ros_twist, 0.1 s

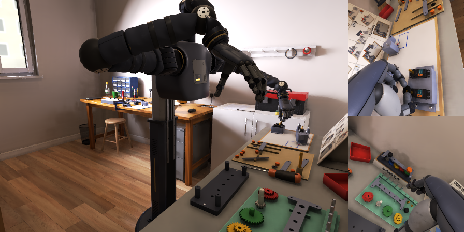R 448 -377 314, 0 0 -100, 100 0 0, 96, tips 15 -12 123, 21 106 124, 4 106 125, -13 107 122, -28 104 102. L 436 450 67, 1 4 -100, -50 86 3, 5, tips 18 -32 106, 18 -60 108, 6 -44 64, -10 -43 57, -21 -41 52. Base. Camera 646 -942 388, -57 79 -22, 81 59 0

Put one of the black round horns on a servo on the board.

right_twist: {linear: {x: 0.000, y: 0.000, z: 0.000}, angular: {x: 0.00, y: 0.00, z: 0.00}}
right_gripper: {position: 0.096}
right_thumb: {thumb_x: 0.000, thumb_y: 0.000, thumb_z: 0.000}
right_index: {index_x: 0.000, index_y: 0.000, index_z: 0.000}
right_middle: {middle_x: 0.000, middle_y: 0.000, middle_z: 0.000}
right_ring: {ring_x: 0.000, ring_y: 0.000, ring_z: 0.000}
right_little: {little_x: 0.000, little_y: 0.000, little_z: 0.000}
left_twist: {linear: {x: -0.001, y: -0.001, z: -0.019}, angular: {x: 0.00, y: 0.00, z: 0.00}}
left_gripper: {position: 0.001}
left_thumb: {thumb_x: 0.000, thumb_y: 0.000, thumb_z: 0.000}
left_index: {index_x: 0.000, index_y: 0.000, index_z: 0.000}
left_middle: {middle_x: 0.000, middle_y: 0.000, middle_z: 0.000}
left_ring: {ring_x: 0.000, ring_y: 0.000, ring_z: 0.000}
left_little: {little_x: 0.000, little_y: 0.000, little_z: 0.000}
cmd_vel: {linear: {x: 0.000, y: 0.000}, angular: {z: 0.00}}
